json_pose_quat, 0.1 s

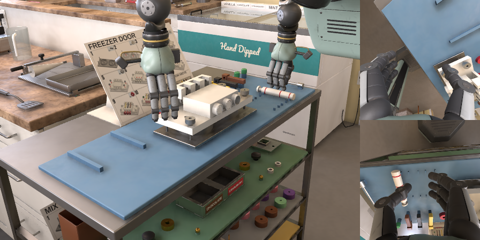R 374 -275 100, 4 1 -100, 0 100 1, 36, tips 0 -28 145, 23 26 147, 0 26 147, -23 26 146. L 403 300 204, 1 0 -100, 82 -58 1, 98, tips 0 59 145, 23 -58 147, 0 -57 147, -23 -58 147. Base. Camera -230 931 566, 61 -67 -42, -75 -66 -4
{"right": {"position": [0.374, -0.275, 0.100], "rotation": [0.018, 0.000, 1.000, 0.003], "gripper": 0.036, "thumb": [0.000, -0.028, 0.145], "index": [0.023, 0.026, 0.147], "middle": [0.000, 0.026, 0.147], "ring": [-0.023, 0.026, 0.146]}, "left": {"position": [0.403, 0.300, 0.204], "rotation": [0.003, 0.888, 0.460, 0.001], "gripper": 0.098, "thumb": [0.000, 0.059, 0.145], "index": [0.023, -0.058, 0.147], "middle": [0.000, -0.057, 0.147], "ring": [-0.023, -0.058, 0.147]}, "base": [0.000, 0.000, 0.000]}

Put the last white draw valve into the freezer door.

{"right": {"position": [0.380, -0.329, 0.093], "rotation": [0.007, 0.000, 1.000, 0.000], "thumb": [0.000, -0.027, 0.145], "index": [0.023, 0.025, 0.146], "middle": [0.000, 0.026, 0.146]}, "left": {"gripper": 0.099, "middle": [0.000, -0.058, 0.147]}}
